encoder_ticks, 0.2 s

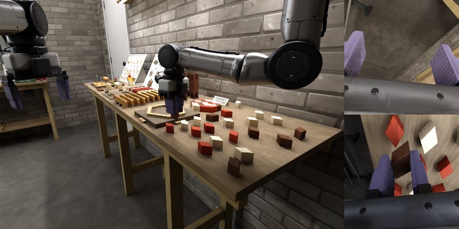R joints -7 -1 -1 106 -1 -100 12, 353 -221 89, 0 0 -100, -19 -98 0, 25. L joints 39 19 -54 85 41 -96 48, 517 106 178, 0 0 -100, 0 -100 0, 94. Torso joints 775. Base. Camera 0 294 274, 55 -78 -31, -82 -57 -3
1971,2036,2034,3259,2037,912,2180,25,2491,2266,1431,3017,2520,960,2591,94,775,0,0,2048

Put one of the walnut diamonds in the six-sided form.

2059,2034,2094,3173,2033,913,2232,0,2491,2266,1431,3017,2520,960,2591,94,775,0,0,2048
